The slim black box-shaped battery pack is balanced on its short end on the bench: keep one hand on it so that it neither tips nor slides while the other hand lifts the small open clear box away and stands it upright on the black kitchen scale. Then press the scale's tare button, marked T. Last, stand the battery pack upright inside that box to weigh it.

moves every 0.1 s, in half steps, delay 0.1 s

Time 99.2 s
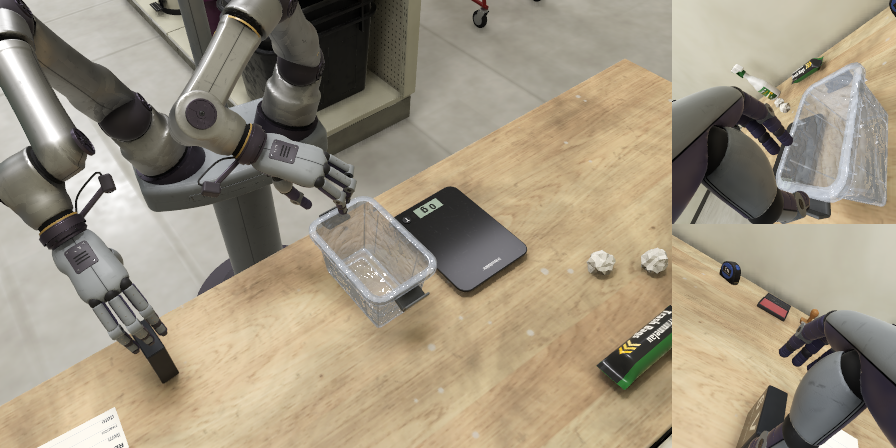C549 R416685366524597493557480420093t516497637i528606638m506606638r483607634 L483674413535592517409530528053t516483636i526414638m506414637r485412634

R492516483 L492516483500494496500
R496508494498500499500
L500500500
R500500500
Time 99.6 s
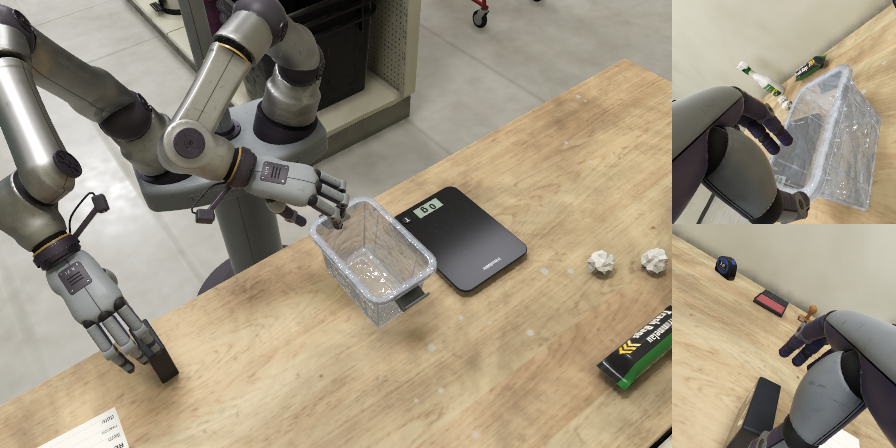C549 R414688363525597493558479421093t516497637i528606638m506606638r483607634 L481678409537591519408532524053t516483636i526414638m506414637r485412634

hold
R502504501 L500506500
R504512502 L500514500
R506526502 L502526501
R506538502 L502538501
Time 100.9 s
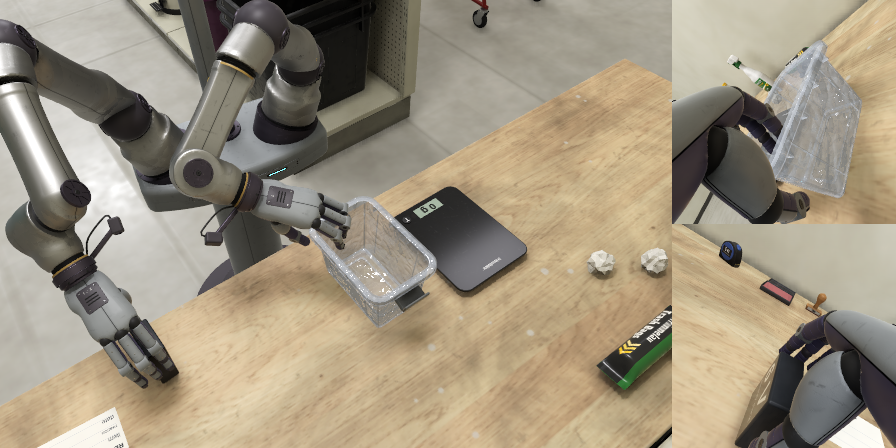C549 R415701363525597493558479421093t516497637i528606638m506606638r483607634 L482691409537591518409532524053t516483636i526414638m505414637r485412634

Rt500501500i500498500m500499500 Lt500499500r500501500
Rt500506500i499494500m500495500r500495500 Lt500495500i500505500m500504500r500505500
hold
Rt500505500i499494500m500495500r500495500 Li500505500m500504500r500505500
Rt500505500i499494500m500495500r500495500 Lt500496500i500505500m500504500r500505500
Rt500505500i499494500m500495500r500495500 Li500505500m500504500r500505500
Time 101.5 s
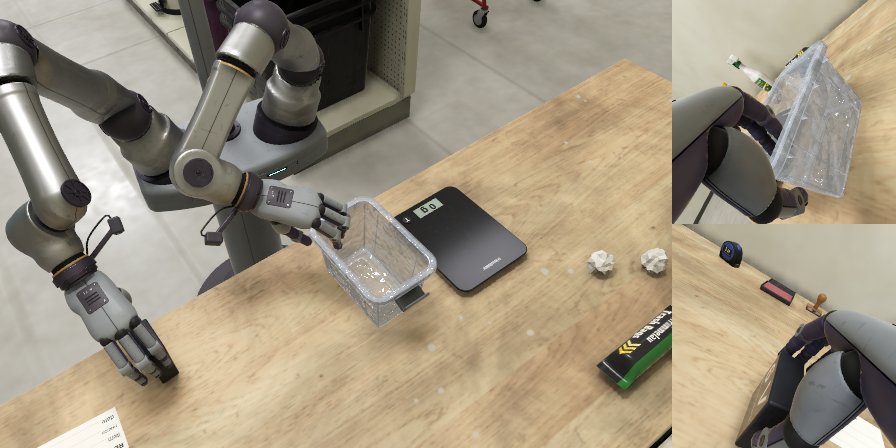C549 R415701363525597493558479421080t517503637i527599638m506600638r484601634 L482691409537591518409532524043t516479636i525419638m506418637r485418634

Rt500505500i499494500m500495500r500495500 Lt500497500i500505500m500504500r500505500
Rt500499500i499494500m500495500r500495500 Lt500497500i500505500m500504500r500505500
Ri500499500m500495500r500495500 Lt500497500i500505500m500504500r500505500
Rt500499500i500501500m500495500r500495500 Lt500497500i500505500m500504500r500505500
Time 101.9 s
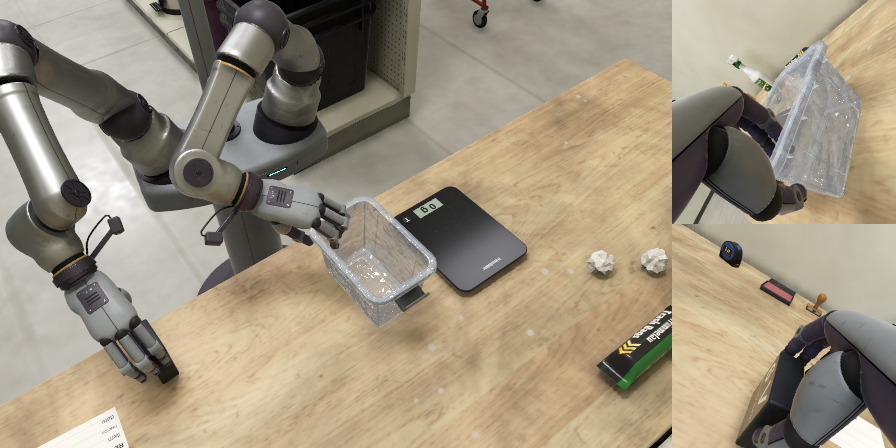C549 R415701363525597493558479421072t517505637i526593638m505593638r484594634 L482691409537591518409532524032t517474637i524426638m506424637r486425634

Rm500495500r500495500 Lt500496500i500505500m500504500r500505500
Rt500502500i500499500m500499500r500494500 Lt500496500i500505500m500504500r500506500
Rt501517500i499490500m500496499 Lt500496500i500505500m500504500r500500499
Rt501532497i499482499m500492498r500498500 Lt500496500i500505500m500504500r500498500
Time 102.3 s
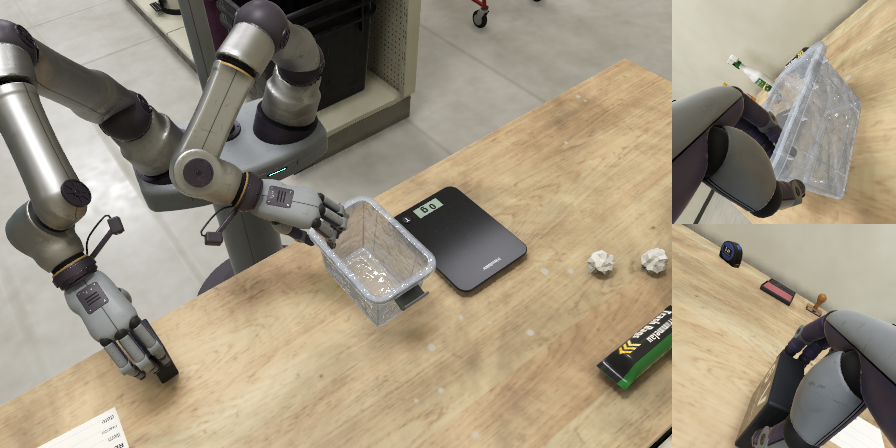C549 R415701363525597493558479421071t517505637i526593638m506591638r485588634 L482691409537591518409532524024t517471637i524432638m505429637r487431634

Rt502541493i498478497m500488497 Lt500496500i500505500m500504500
Lt500496500i500505500m500504500
R500502500500500500500t503541492i498477496m500486497r500497500 Lt500501500i500501500m500504500
Li500499500m500504501
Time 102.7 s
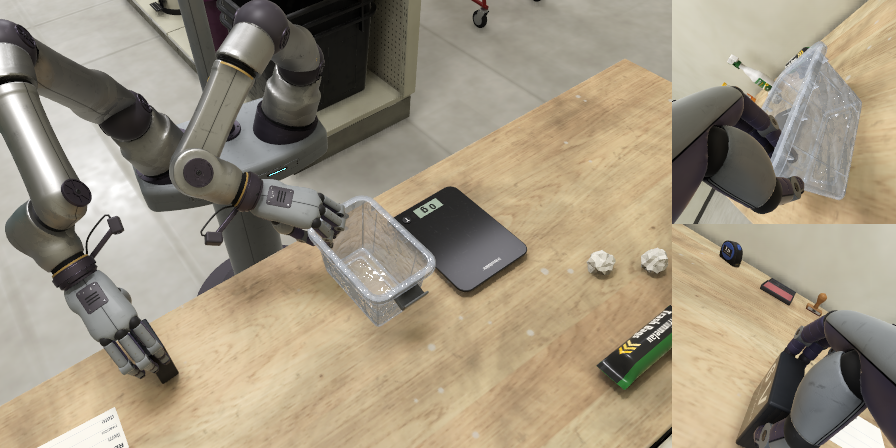C549 R415701363525597493558479421066t516508637i526590638m505591638r485587634 L482691410537591518409532524016t517468637i523437638m505434637r486428634

Rr500498500 Lm500504501
R503502499 Lm500505500
Lm500506500
Lt500499500i500501500m500503500r500501500
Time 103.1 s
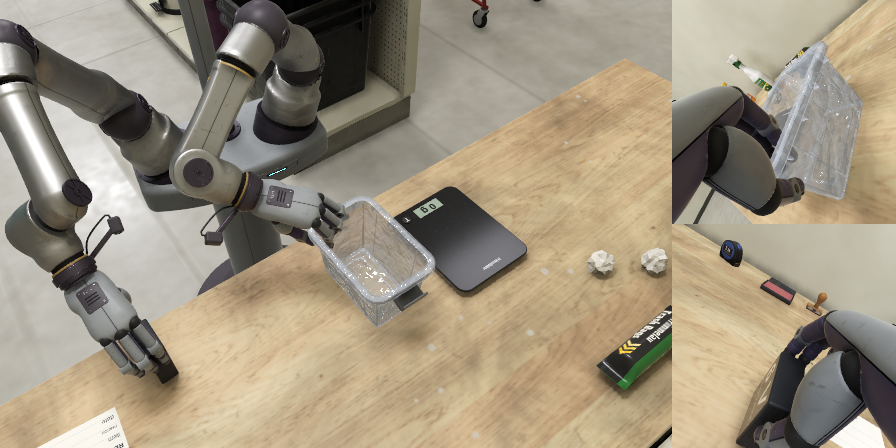C549 R415701363525597493558480421066t516508637i526590638m506590638r485585634 L482691410537591518409532524015t517469637i524436638m506439638r486428634

Lt501485497i499509497m500503498r500503499
Lt502477493i499514495m500504496r500504499
Lt501483495i499510497m500503498
Lt501482494i499509497m500502499r500504499
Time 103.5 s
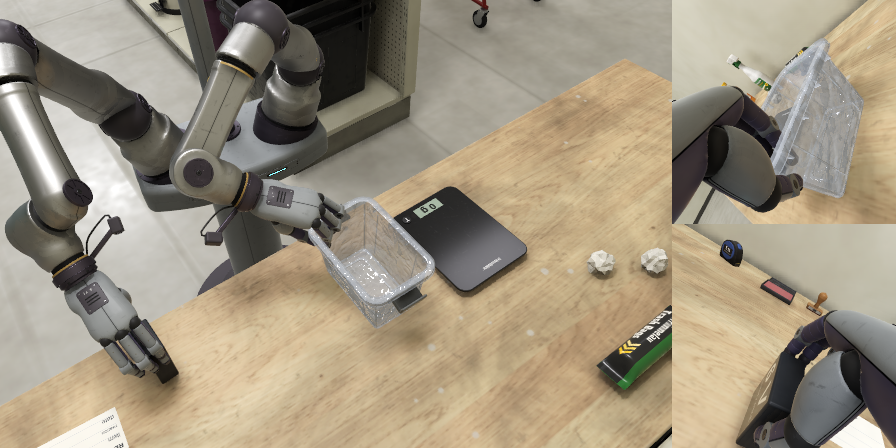C549 R415701363525597493558480421066t516508637i526590638m506590638r485585634 L482691410537591518408532524006t517465636i523441637m506444636r486429634

Lt502478492i499510496m500503499r500505498
L500500500t502475490i499512495m500504498r500506498
Lt503471488i499513494m500505497
Lt503467486i499516493m500506497
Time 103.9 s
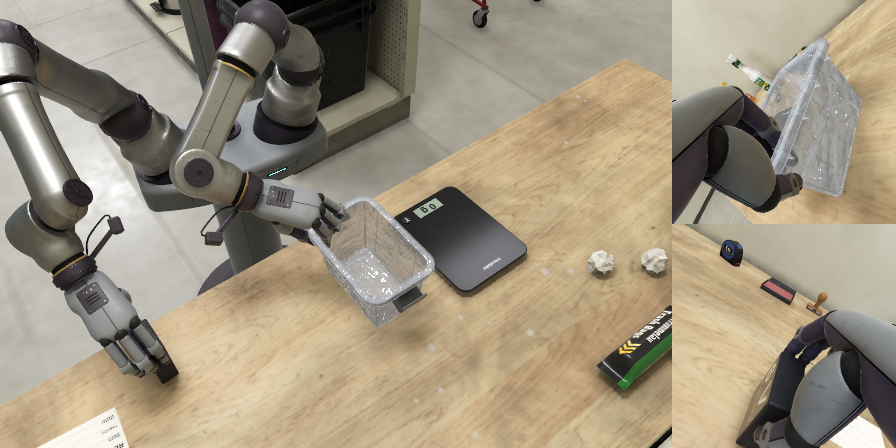C549 R415701363525597493558480421066t516508637i526590638m505590638r485585634 L482691410537591519408532524004t517464636i523441637m505445636r486429634

L500492500t503467485r500506498
L500480500
L500462500
L502446501
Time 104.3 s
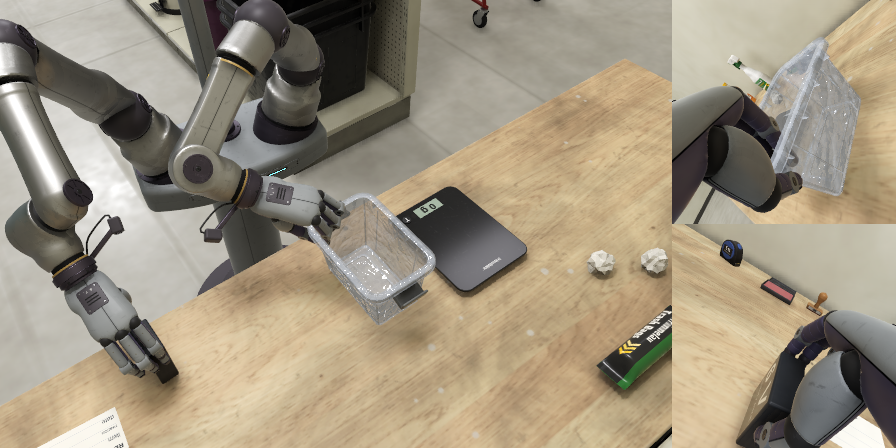C549 R415701363525597493558480421066t516508637i526590638m505590638r485585634 L482687410537591519408532524004t517463636i523441637m505445636r486429633

L516440509498502499500
L538446523498506499500
L559466536499508497500
L575486545499510497500
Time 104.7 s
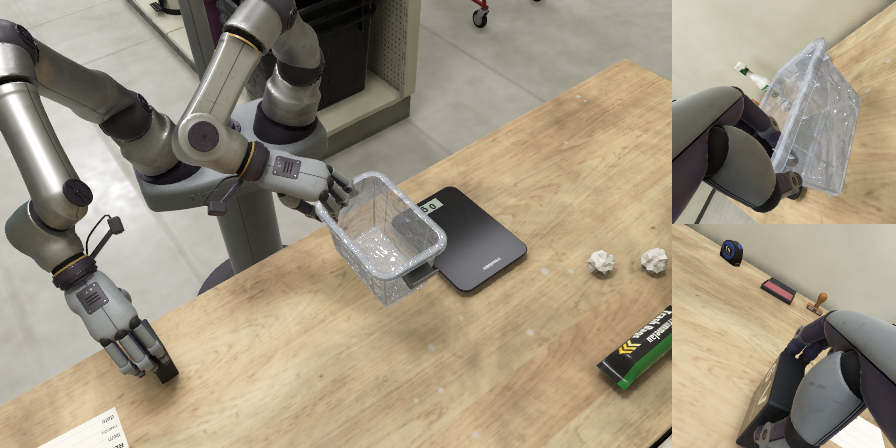C549 R415701363525597493558480421066t516508637i526590638m505590638r485585634 L488677413537591517409532527004t517463636i523441637m505445636r486429633

L581496550500510500500
L583498550500510500500
L581498550498510499500
L581498550498510499500
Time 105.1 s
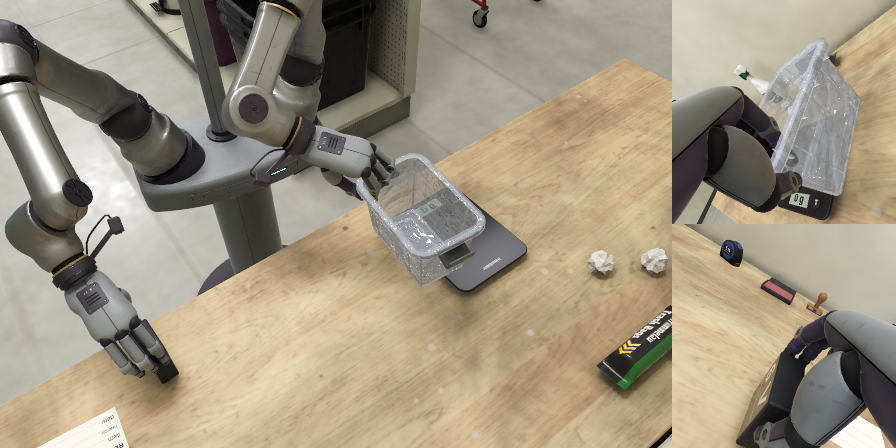C549 R415701363525597493558480421066t516508637i526590638m505590638r485585634 L505676423539591514412532534004t517463636i523441637m505445636r486429633

L581498550498510499500
R500502500 L579500549498510499500
L572508546498510499500
L559520536499508497500
